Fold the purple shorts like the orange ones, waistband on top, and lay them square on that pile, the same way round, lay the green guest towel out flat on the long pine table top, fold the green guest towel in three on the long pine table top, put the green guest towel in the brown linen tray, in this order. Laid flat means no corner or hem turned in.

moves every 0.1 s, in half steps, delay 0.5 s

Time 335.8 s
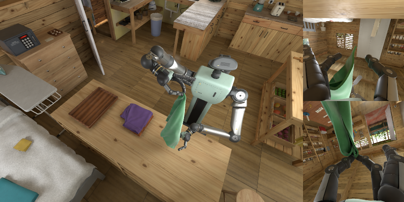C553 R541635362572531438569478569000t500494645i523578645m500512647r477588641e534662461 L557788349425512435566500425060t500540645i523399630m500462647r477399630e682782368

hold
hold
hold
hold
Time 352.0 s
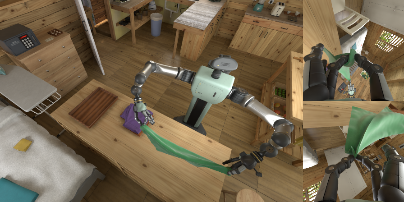C553 R490722365518565426590459486000t500494645i523578645m500511647r477588641e503696487 L619722289425555465468422446000t500510646i523421645m500493648r477421645e727711357

R536508544503500498500e501506534 L536506540512500493500
R536506544505500497500 L538506543512500493500
R539504545506502499500 L539504545512500493500
R539506545 L540506544511500491500
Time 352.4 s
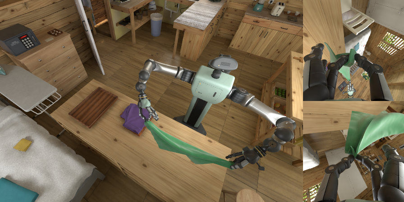C553 R497722374517567427590460484000t500494645i523578645m500511647r477588641e502699495 L626722298427561469465427441000t500510646i523421645m500493648r477421645e732710360

R538508543503500498500 L538506543511502491500e515490515
R536510544509500495500 L535510542514502492500
R535510542510500494500 L531512544512500493500e519490517
R532516542512500493500 L529518544510500494500
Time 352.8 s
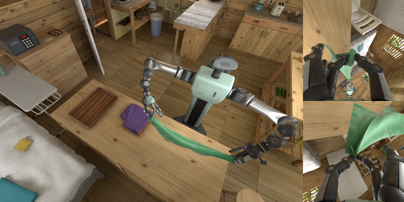C553 R505724383517569429589459482000t500494645i523578645m500511647r477588641e502701503 L634724306430567475461435435000t500510646i523421645m500493648r477421645e736710363

R530522543514500492500 L530522545510500494500
R526526543514500492500 L526528543512500493500
R522530540512500493500 L522530540510502494500
R520534539512498493500 L521532541510502494500
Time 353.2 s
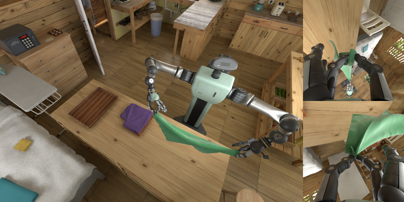C553 R513726392518572432588458479000t500494645i523578645m500511647r477588641e503704509 L642726315434573481458443429000t500510646i523421645m500493648r477421645e741710367

R517534539512498493500 L521532541509500495500
R514528533510500494500 L516526532507500496500
R512518525507500496500 L511518524505500497500
R507508512503500498500 L505510513
